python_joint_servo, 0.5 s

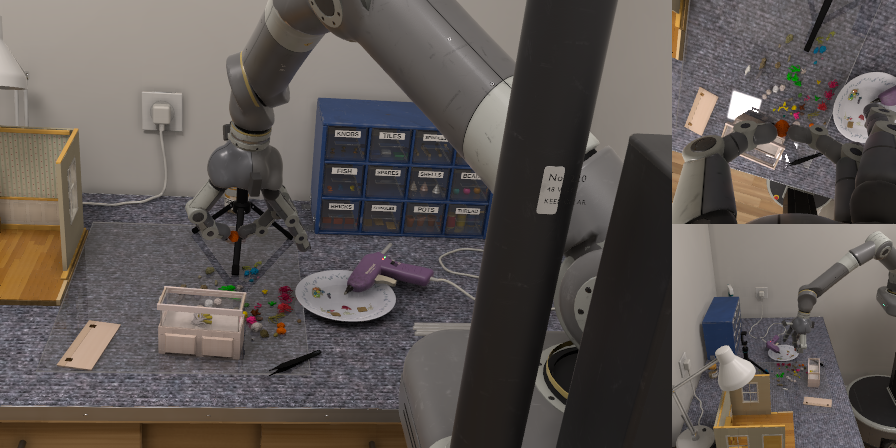R joints -48 52 -29 81 19 50 72, 668 351 157, 18 10 -98, 26 -96 -5, 12, tips 0 -21 158, 30 109 169, 0 15 160, -30 107 170. Torso joints 780. Camera -558 349 767, 90 -12 -43, -9 -99 8
arm.servo_j([-0.844, 0.916, -0.501, 1.405, 0.339, 0.874, 1.249])
arm.gripper.move(0.012)
arm.move_thumb(0.000, -0.021, 0.158)
arm.move_index(0.030, 0.109, 0.169)
arm.move_middle(0.000, 0.015, 0.160)
arm.move_ring(-0.030, 0.107, 0.170)
torso.move(0.780)

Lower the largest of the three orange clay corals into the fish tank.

arm.servo_j([-0.995, 0.934, -0.584, 1.431, 0.337, 1.012, 1.558])
arm.gripper.move(0.000)
arm.move_thumb(0.000, -0.018, 0.157)
arm.move_index(0.030, 0.102, 0.173)
arm.move_middle(0.000, 0.010, 0.158)
arm.move_ring(-0.030, 0.101, 0.173)
